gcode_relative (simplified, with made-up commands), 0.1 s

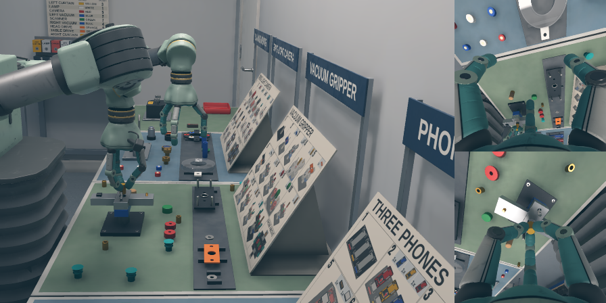R 356 36 107, 0 0 -100, -100 0 0, 9, tips 0 -11 146, 12 6 146, -12 7 146. L 485 325 151, 0 0 -100, 96 29 0, 120, tips 0 68 146, 59 -34 147, -59 -34 146. Base. Camera 504 -1087 523, 8 96 -28, 100 -7 4

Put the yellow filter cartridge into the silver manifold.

T1 G91 G1 X-0.2 Y0.0 Z-2.3 A0.0 B0.0 C0.0 S0.0
